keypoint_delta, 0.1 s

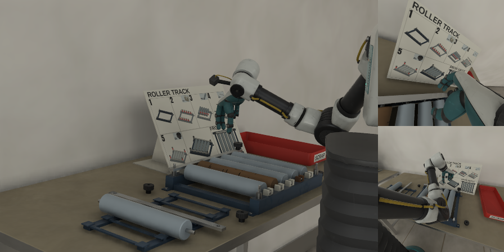R 139 368 1873, 0 100 0, -33 0 94, 50, tips 15 15 125, 24 79 126, 6 79 125, -10 40 66, -21 39 60. Base. Camera 532, 1 19 98, 100 -5 0

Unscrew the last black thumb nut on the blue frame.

R513506524481500491518500507t500500500i501500500m500500500r500500500l500500500 B500500500
